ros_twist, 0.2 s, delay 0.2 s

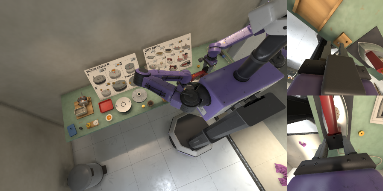R 338 -174 125, -11 0 -99, 99 2 -11, 47. L 283 95 71, 0 0 -100, 48 -88 0, 29. Base. Camera -103 511 1108, 42 -11 -90, -42 -90 -9

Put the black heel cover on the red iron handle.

right_twist: {linear: {x: -0.001, y: 0.000, z: -0.006}, angular: {x: 0.05, y: -0.02, z: -0.01}}
right_gripper: {position: 0.037}
left_twist: {linear: {x: 0.000, y: 0.000, z: 0.000}, angular: {x: 0.00, y: 0.00, z: 0.00}}
left_gripper: {position: 0.029}
cmd_vel: {linear: {x: 0.000, y: 0.000}, angular: {z: 0.00}}
